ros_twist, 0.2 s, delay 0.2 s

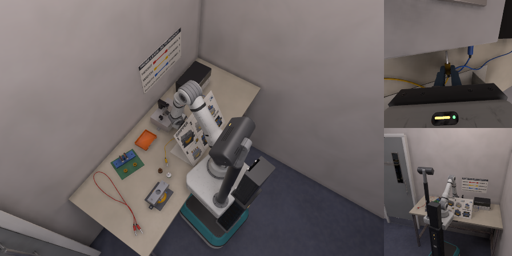R 483 -89 44, 13 -41 -91, 20 -88 42, 13. Base. Camera -223 582 1592, 35 -38 -85, -70 -71 3

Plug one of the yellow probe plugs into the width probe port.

twist: {linear: {x: 0.032, y: -0.009, z: 0.008}, angular: {x: 0.00, y: 0.00, z: 0.00}}
gripper: {position: 0.000}
cmd_vel: {linear: {x: 0.000, y: 0.000}, angular: {z: 0.00}}
